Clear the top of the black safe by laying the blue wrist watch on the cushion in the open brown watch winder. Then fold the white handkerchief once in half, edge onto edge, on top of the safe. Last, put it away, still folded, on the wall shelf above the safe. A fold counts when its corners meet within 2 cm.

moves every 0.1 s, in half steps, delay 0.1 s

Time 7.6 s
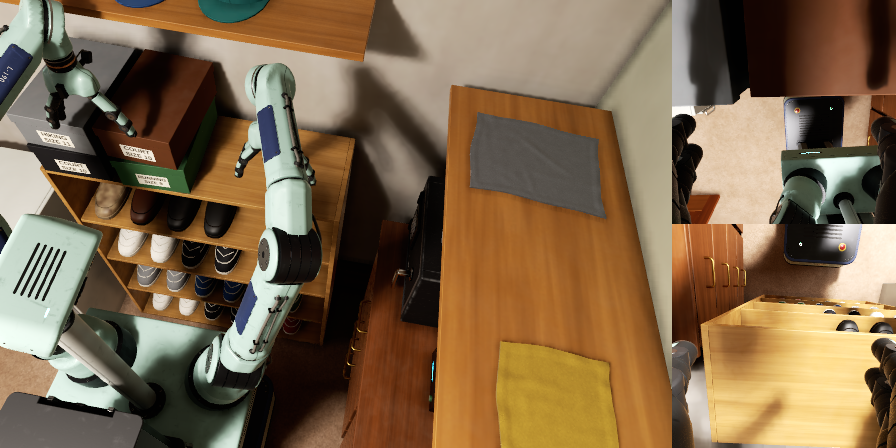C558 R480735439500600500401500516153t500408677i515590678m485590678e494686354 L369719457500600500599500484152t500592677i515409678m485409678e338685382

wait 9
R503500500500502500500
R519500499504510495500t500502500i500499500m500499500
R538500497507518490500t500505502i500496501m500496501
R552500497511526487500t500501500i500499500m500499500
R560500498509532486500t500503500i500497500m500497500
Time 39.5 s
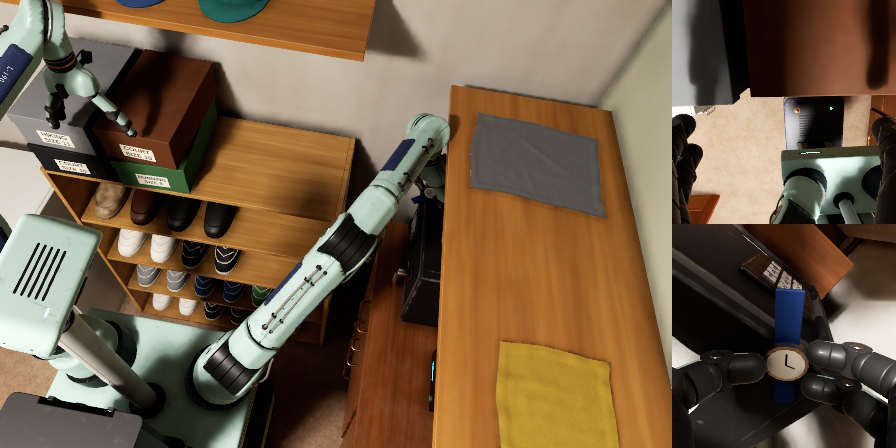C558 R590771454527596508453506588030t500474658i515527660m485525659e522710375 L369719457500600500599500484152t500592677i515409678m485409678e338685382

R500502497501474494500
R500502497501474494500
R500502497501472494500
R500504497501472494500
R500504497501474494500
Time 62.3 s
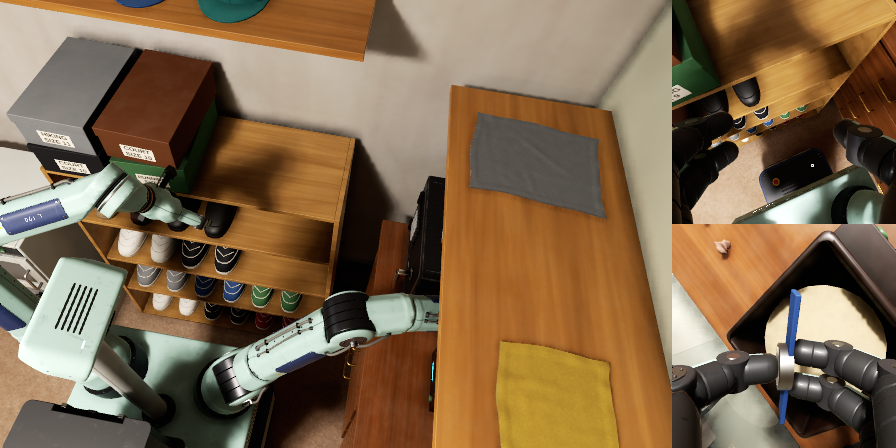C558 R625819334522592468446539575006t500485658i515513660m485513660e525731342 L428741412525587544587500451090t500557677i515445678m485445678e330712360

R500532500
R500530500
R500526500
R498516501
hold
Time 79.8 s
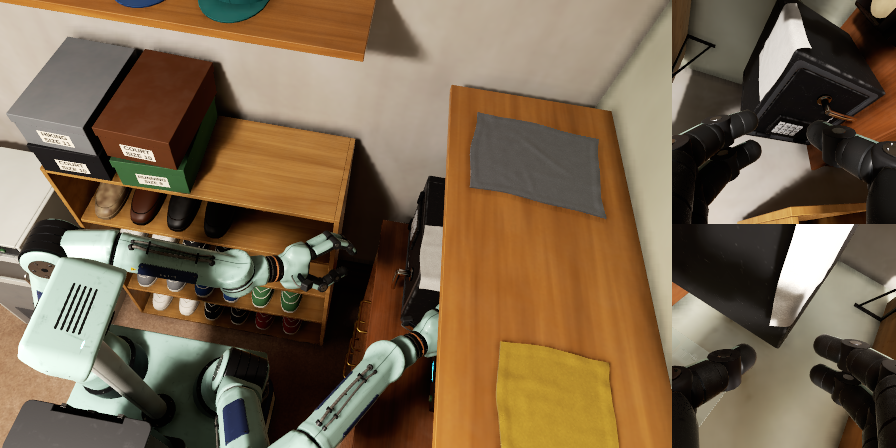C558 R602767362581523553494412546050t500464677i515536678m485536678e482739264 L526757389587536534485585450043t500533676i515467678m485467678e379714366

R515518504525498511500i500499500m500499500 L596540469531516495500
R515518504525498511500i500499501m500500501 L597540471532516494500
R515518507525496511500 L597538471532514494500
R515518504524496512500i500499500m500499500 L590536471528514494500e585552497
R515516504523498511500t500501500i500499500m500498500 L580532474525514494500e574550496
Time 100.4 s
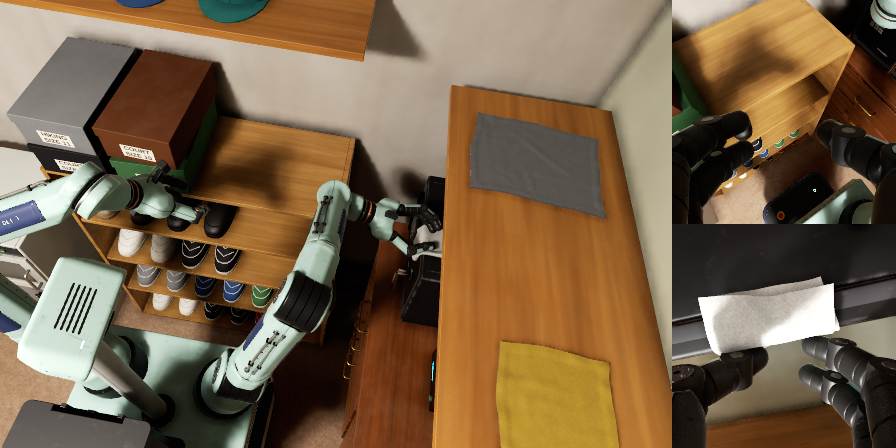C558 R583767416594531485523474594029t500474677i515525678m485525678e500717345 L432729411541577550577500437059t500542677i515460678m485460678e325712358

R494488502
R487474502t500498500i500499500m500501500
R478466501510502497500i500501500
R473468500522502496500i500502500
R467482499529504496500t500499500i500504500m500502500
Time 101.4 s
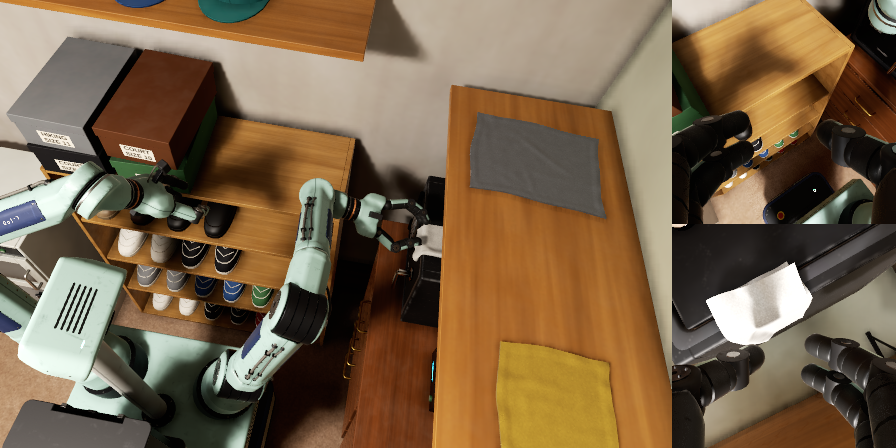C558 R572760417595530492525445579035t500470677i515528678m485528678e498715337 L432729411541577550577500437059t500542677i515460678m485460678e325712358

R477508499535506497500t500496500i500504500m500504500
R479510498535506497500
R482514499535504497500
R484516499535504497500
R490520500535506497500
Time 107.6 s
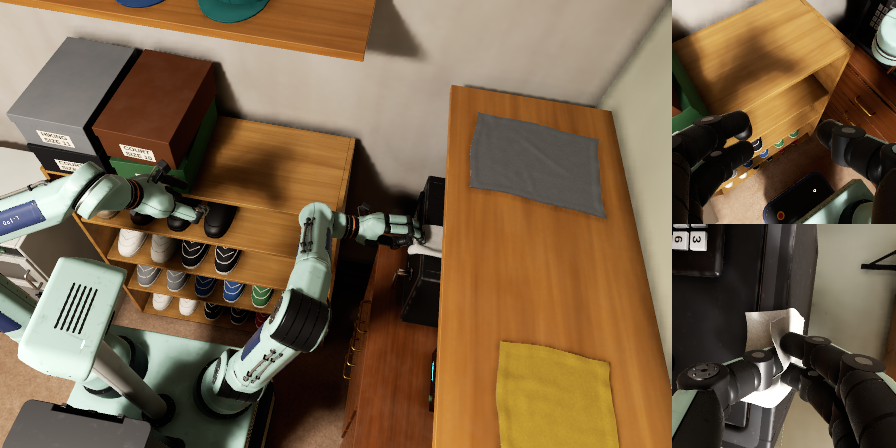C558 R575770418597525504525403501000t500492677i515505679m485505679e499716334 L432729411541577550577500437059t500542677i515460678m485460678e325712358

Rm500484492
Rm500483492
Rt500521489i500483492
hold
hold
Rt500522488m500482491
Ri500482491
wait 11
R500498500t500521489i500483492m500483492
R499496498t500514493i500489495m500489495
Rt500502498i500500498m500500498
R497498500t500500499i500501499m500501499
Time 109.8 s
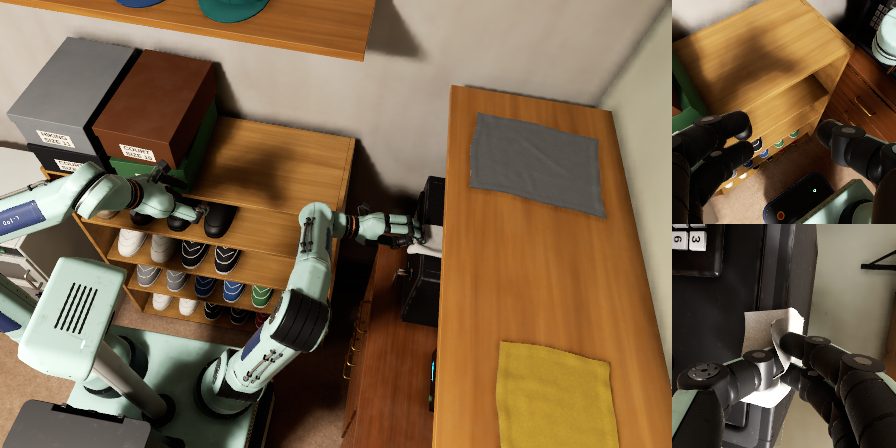C558 R575770417597525504525403501000t500492677i515505679m485505679e499716334 L432729411541577550577500437059t500542677i515460678m485460678e325712358

R494500502500500503500t500496499i500505499m500505499
R491502502499500506500t500498500i500503500m500503500
R490502500500500507500t500494500i500506500m500506500
R493502500500500507500t500497500i500503500m500503500
R494504499500500510500t500495500i500505500m500505500
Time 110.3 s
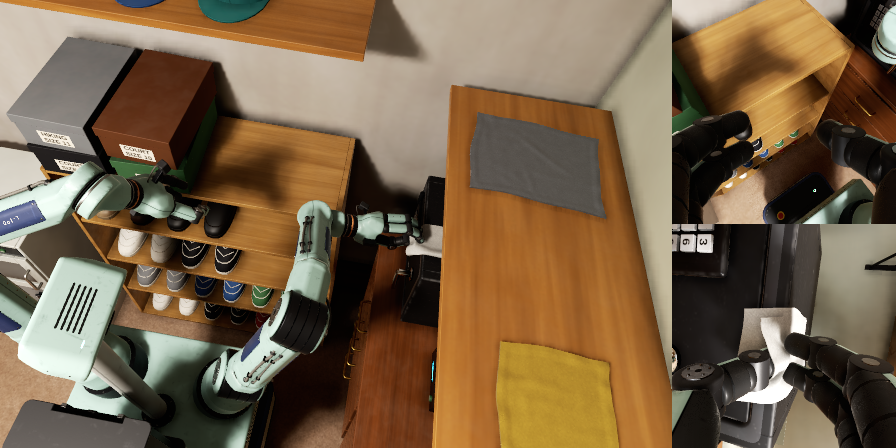C558 R573770418596529504529404501000t500488676i515511678m485511678e498715333 L432729411541577550577500437059t500542677i515460678m485460678e325712358

R496504501498500511500t500498500i500502500m500502500
R497504500499500513500t500495500i500505500m500505500
R497504500499500513500t500498500i500502500m500502500
R497504500499500513500t500495500i500505500m500505500
R497504500499500513500t500498500i500502500m500502500
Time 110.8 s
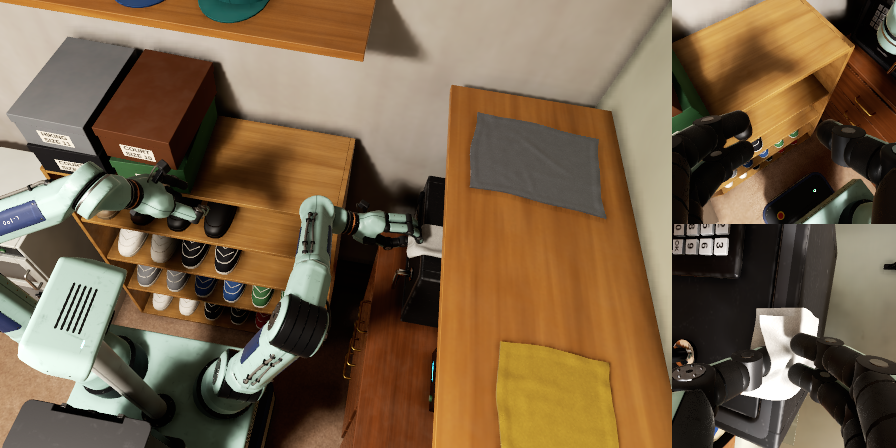C558 R572771417593537504537407502010t500483676i515515678m485515678e498715332 L432729411541577550577500437059t500542677i515460678m485460678e325712358

R502502499499500513500t500495500i500505500m500505500
R506502498499500513500t500498500i500502500m500502500
R508504497501500514500t500495500i500505500m500505500
R508504497499500516500t500498500i500502500m500502500
R508504497499500516500t500495500i500505500m500505500
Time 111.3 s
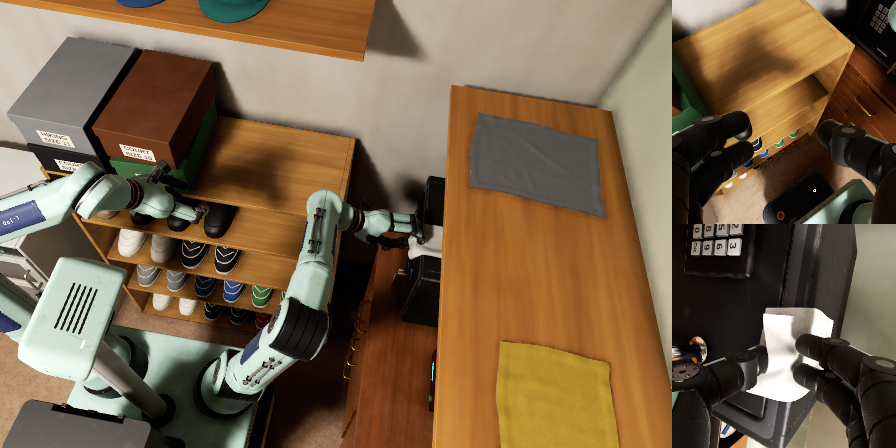C558 R572772417588548504548412502019t500478676i515520678m485520678e498715330 L432729411541577550577500437059t500542677i515460678m485460678e325712358

R509504498501500514500t500498500i500502500m500502500
R510504497499500513500t500495500i500505500m500505500
R512506496500500510500t500498500i500503500m500503500
R515506497500500510500t500495500i500505500m500507500
R514506495500500510500t500498500m500504500
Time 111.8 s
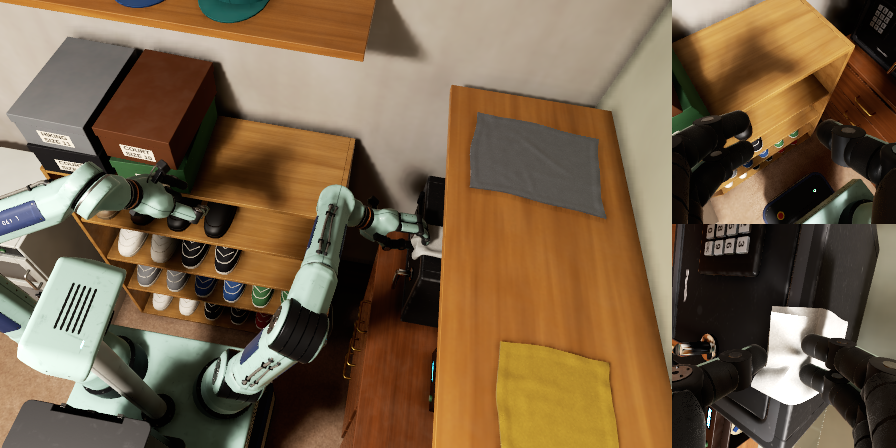C558 R574773417581558503558419503031t500473676i515526678m485527678e499716329 L432729411541577550577500437059t500542677i515460678m485460678e325712358

R516508495498500511500t500495500i500506500m500507500
R515506497500500510500t500493500i500509500m500506500
Rt500490500i500512500m500509500
Rt500489500i500514500m500512500
R500500500t500489500m500514500
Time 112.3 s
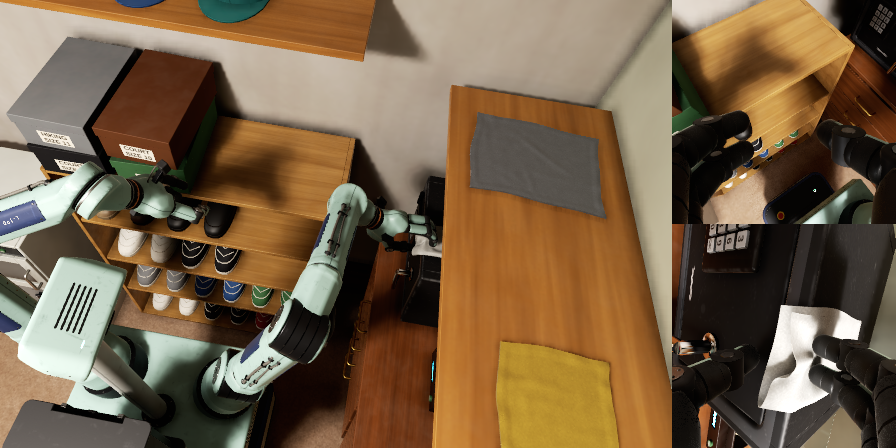C558 R577774416577564503564423502049t500464676i515537678m485536678e499716329 L432729411541577550577500437059t500542677i515460678m485460678e325712358

Rt500492500i500505500m500508500
Rm500502500
hold
Rt500501500i500499500
R500498500498504491500t500501500i500500501
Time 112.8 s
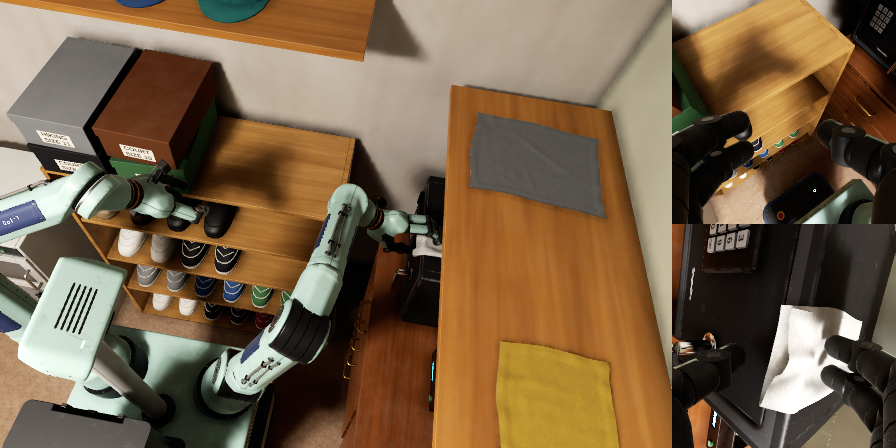C558 R577774416577564503564423503070t500453676i515546678m485546678e499716329 L432729411541577550577500437059t500542677i515460678m485460678e325712358

R501498502499508481500t500505500i500497500m500497500
R501498504501510474500t500501500i500499500m500499500
R502496506500508473500t500504500i500496500m500496500
R502496506499508476500t500505500i500495500m500495500
R501498504499506481500
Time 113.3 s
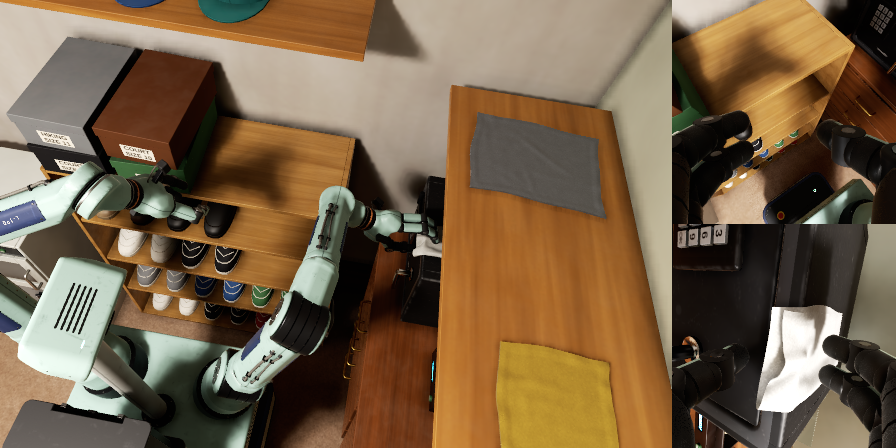C558 R578773416588548497548412499062t500458676i515543678m485543678e499716335 L432729411541577550577500437059t500542677i515460678m485460678e325712358

R501498504500506483500t500505500i500495500m500495500
R500500503498504484500t500505500i500495500m500495500
R500498503499502488500t500505500i500495500m500495500
Rt500505500i500495500m500495500
R497496500t500505500i500495500m500495500
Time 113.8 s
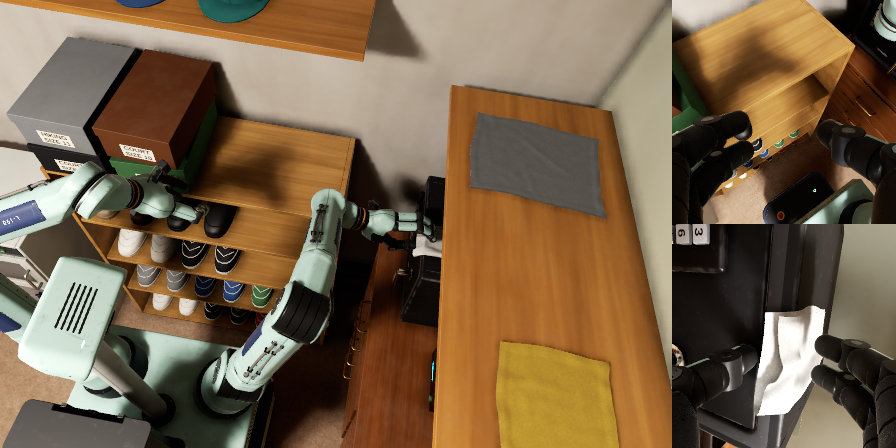C558 R578773417593537495537407498048t500466677i515536678m485536678e499716339 L432729411541577550577500437059t500542677i515460678m485460678e325712358

R497496500t500505500i500495500m500495500
R498496501t500505500i500495500m500495500
R498496501t500505500i500495500m500495500
R498496501t500505500i500495500m500495500
R497496500t500505500i500495500m500495500
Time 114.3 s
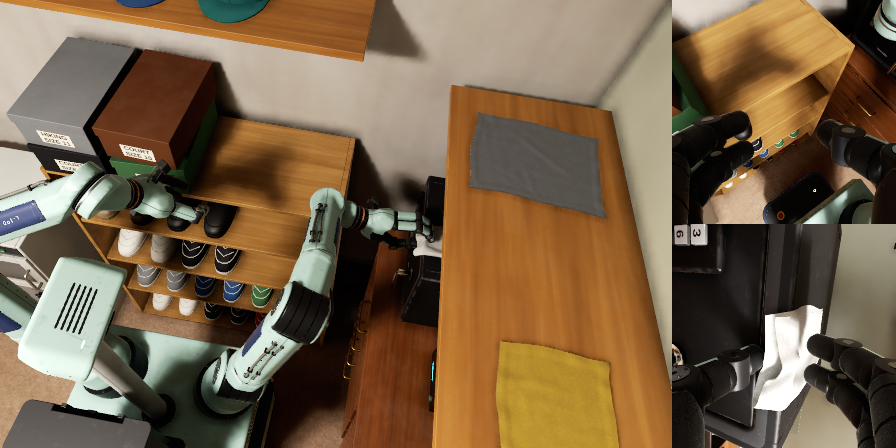C558 R578771417593538495537407498033t500473676i515528678m485529678e499716339 L432729411541577550577500437059t500542677i515460678m485460678e325712358

R497496500t500505500i500495500m500495500
R497496500t500505500i500495500m500495500
R498496501t500501500i500495500m500495500
R498496501t500500499i500495500m500495500
R497496500t500500499i500495500m500495500
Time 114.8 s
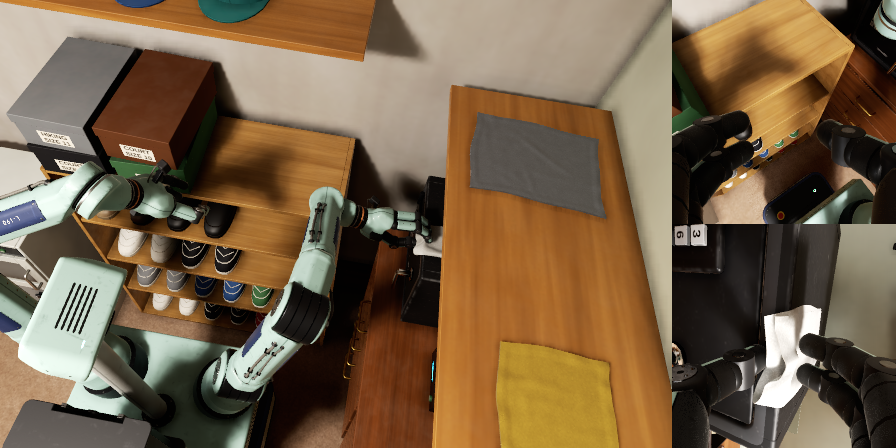C558 R577771417592538494538407498025t500475677i515522678m485522678e499716338 L432729411541577550577500437059t500542677i515460678m485460678e325712358

R496496501i500495500m500495500
R497496500i500495500m500495500
R497498500i500495500m500495500
R497498500i500495500m500495500
R496496501i500495500m500495500
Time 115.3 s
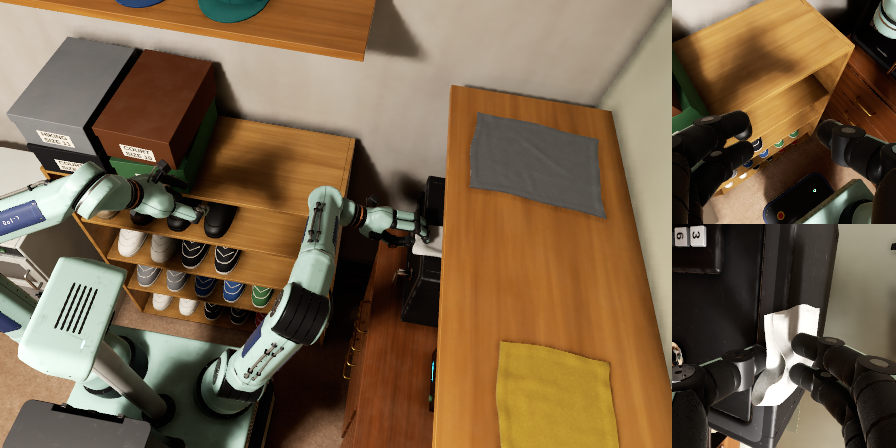C558 R576770417593538495537407498017t500475676i515514678m485515678e499716338 L432729411541577550577500437059t500542677i515460678m485460678e325712358

Ri500495500m500495500
Ri500495500m500495500
Ri500495500m500495500
Ri500495500m500495500
Ri500494500m500494500
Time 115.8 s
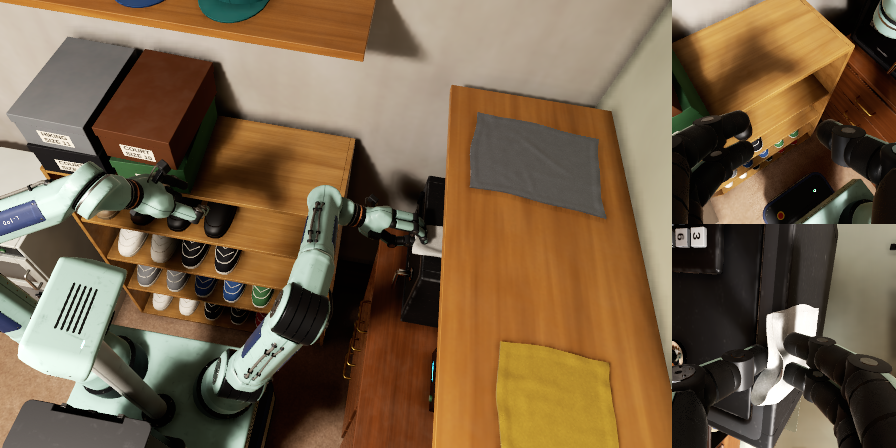C558 R576770417593538495537407498010t500476676i515508678m485508678e499716338 L432729411541577550577500437059t500542677i515460678m485460678e325712358

Rt500503500i500497499m500497499
Rt500512497i500492496m500492496
Rt500520493i500487493m500487493
Rt500520492i500486493m500485493
Ri500488495m500486494
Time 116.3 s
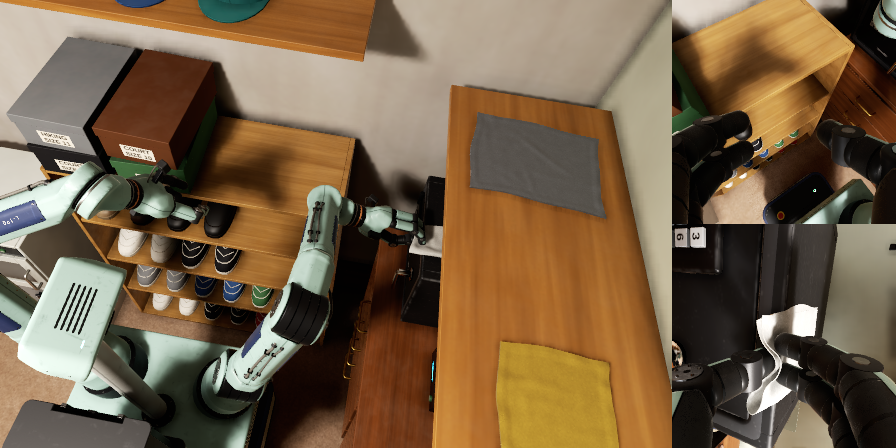C558 R576769418593537495537407498000t500485674i515501676m485501676e499716338 L432729411541577550577500437059t500542677i515460678m485460678e325712358

Ri500487494
Rt500515493
R502500499m500487494 L500496500
R502490499e501486502 L500486500e500486500
R500476500i500487494e500472503 L500474500e500472500
R500462500e501460502 L500462500e500460500
R500452500e500458500 L500454500e503458500
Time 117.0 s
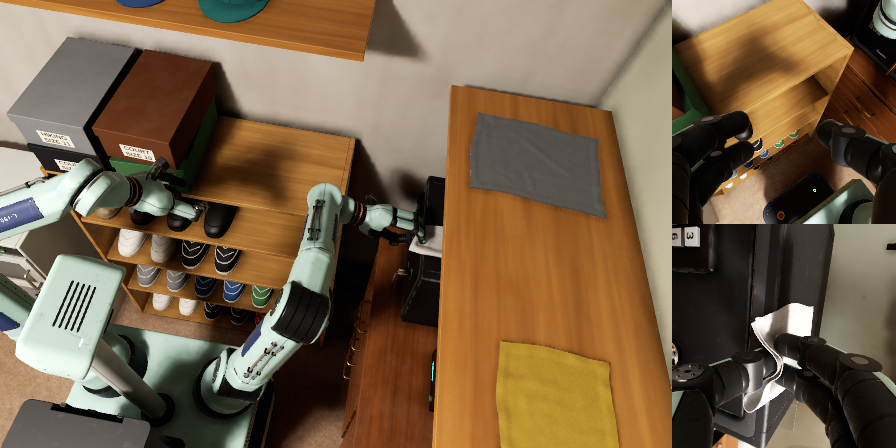C558 R576766417593537494537407498000t500485674i515500676m485500676e499711338 L432725411541577550577500437059t500542677i515460678m485460678e325708358

R502446499t500516493e500456497 L500446500e506456501
R500448500e499458498 L500450500e504456502
R500454500m500487494e500458500 L500454500e501458502
R500462500e501458502 L500460500e500458500
R500462500e500458503 L500460500e499458498
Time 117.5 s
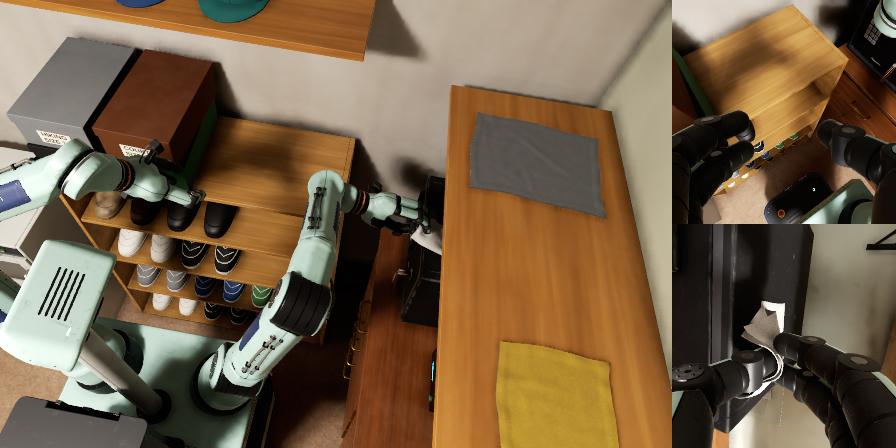C558 R576752417593538495538407498000t500484675i515500676m485499676e499699337 L432712411541577550577500437059t500542677i515460678m485460678e326696359

R500458500e500458500 L500458500e500458500
R498456501e500458500 L500456500e500458500
R500456500e500458500 L500458500e500458500
R500458500e500458500 L500458500e500458500
R500460500e500458500 L500460500e499458498
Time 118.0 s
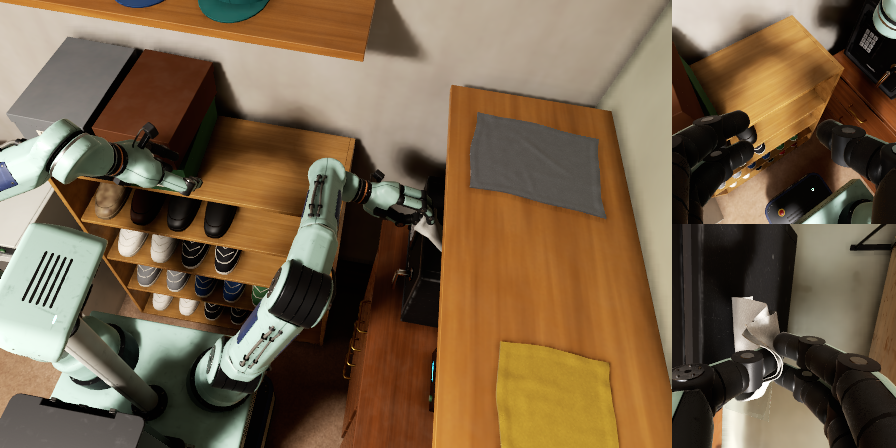C558 R576741418593538495538407498000t500484675i515499676m485499677e499688337 L432701411541577550577500437059t500542677i515460678m485460678e326685359

R499460498e501458502 L500460500e499458498
R500458500e500458500 L500458500e500458500
R500458500e500458500 L500458500e500458500
R500462500e500458503 L500460500e497458500
R500470500e501458504 L500468500e494458499
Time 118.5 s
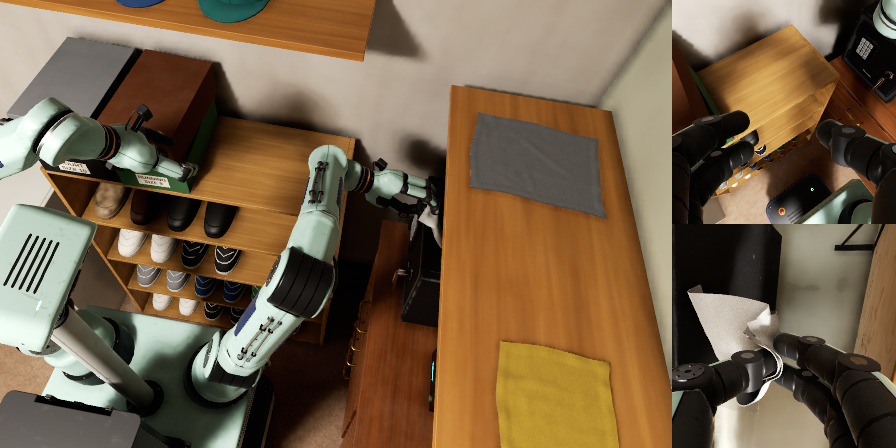C558 R576732418593538495538407498000t500484675i515499676m485499677e499679337 L432691411541577550577500437059t500542677i515459678m485460678e326676359

R500480500e501470504 L499480498e494470499
hold
hold
hold
hold
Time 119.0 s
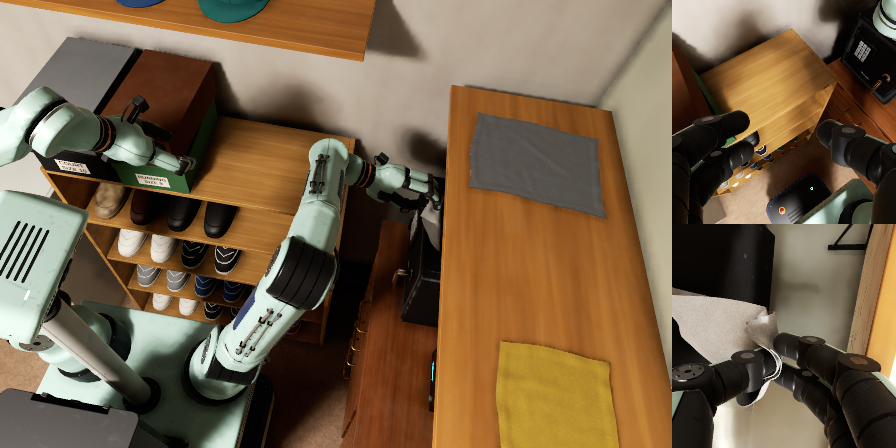C558 R576727417593538494538407498000t500484675i515499676m485499677e499673338 L432686411541577550577500437059t500542677i515459678m485460678e325670358

hold
hold
hold
hold
hold
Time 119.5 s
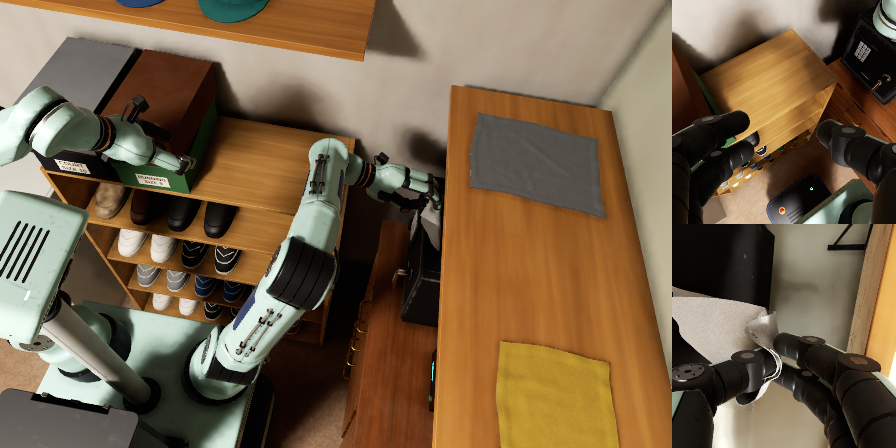C558 R576727417593538494537407498000t500484675i515499676m485499677e499673338 L432686411541577550577500437059t500542677i515459678m485460678e325670358

hold
R486484501
R472468499
R460454497
R456446495
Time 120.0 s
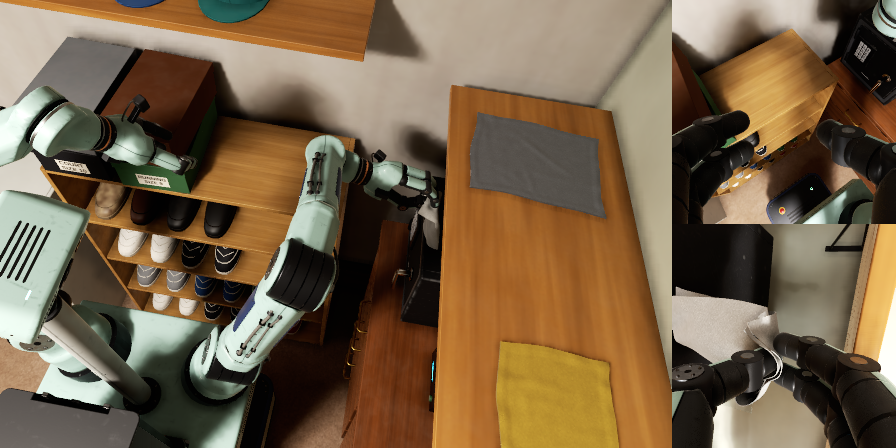C558 R573724417593538495538407498000t500484675i515499676m485499677e498673336 L432686411541577550577500437059t500542677i515459678m485460678e325670358

R458438491500502500500
R466432480
R477422469499502498500 L500500500
R486414461500504497500
R492408456500504497500
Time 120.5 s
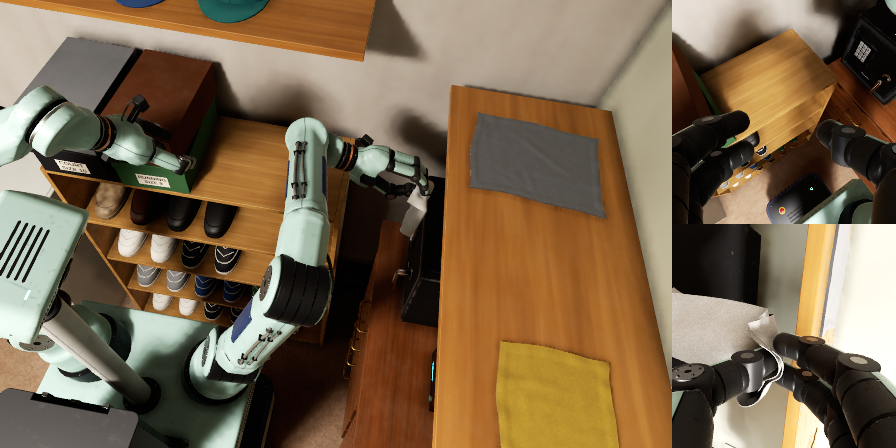C558 R563705412593537494537407498000t500484675i515499676m485499677e497673327 L432686411541577550577500437059t500542677i515459678m485460678e325670358

R492408456
R494408455499504496500
R494410452
R496412451500504497500
R501414447499504498500
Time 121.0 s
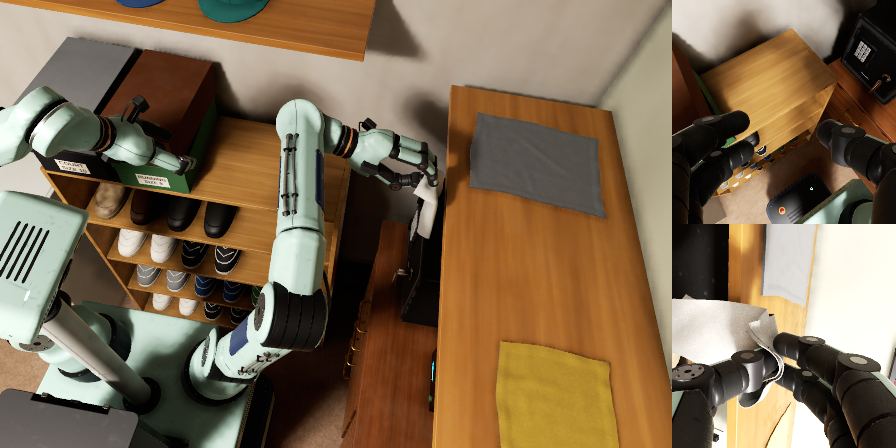C558 R562680400593536492536407497000t500484675i515499676m485499677e495673317 L432686411541577550577500437059t500542677i515459678m485460678e325670358

R506418441500506500500
R509420438500508503500e497502485
R515422437500508503500
R521428437500508503500
R536442441500506503500
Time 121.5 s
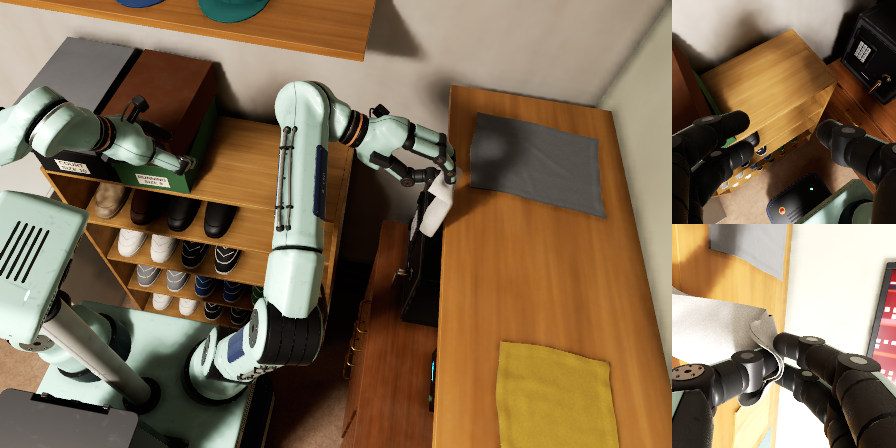C558 R564659384592538488538408495000t500484675i515499676m485499677e494673313 L432686411541577550577500437059t500542677i515459678m485460678e325670358

R555456450501504502500
R570474461500504500500
R577490473
R579500482500500500500
R581504485
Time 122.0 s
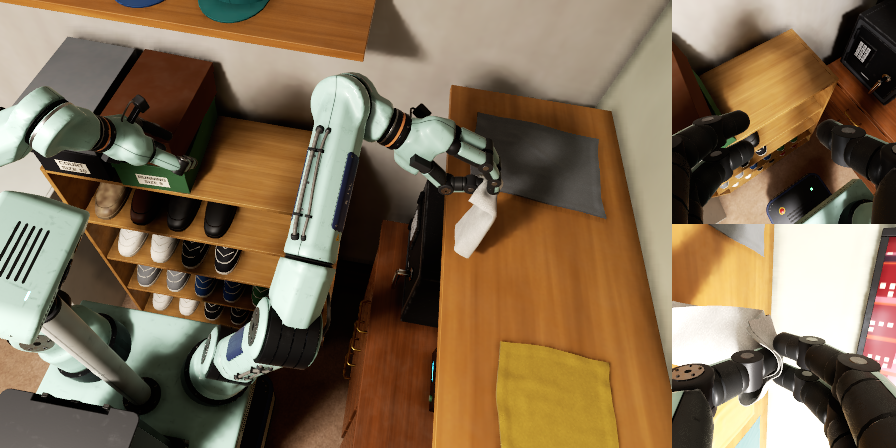C558 R578651373590540485539408493000t500484675i515499676m485499677e494674313 L432686411541577550577500437059t500542677i515459678m485460678e325670358

R581504485
R581506485
R581506485
R581504485
R581506485
